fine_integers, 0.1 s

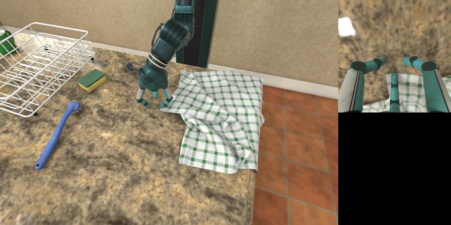R 609 37 18, 0 -5 -100, -79 62 -3, 44, tips 0 -30 153, 26 15 153, -26 15 153. Camera 988 247 498, -57 -24 -79, -34 94 -4
60886,3676,1821,13670,-28046,709,4368,0,-3044,15276,2582,1491,15256,-2613,1508,15255

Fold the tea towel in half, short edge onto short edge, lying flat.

60713,4343,3669,13669,-28042,636,4399,0,-3053,15234,2624,1484,15266,-2596,1468,15277
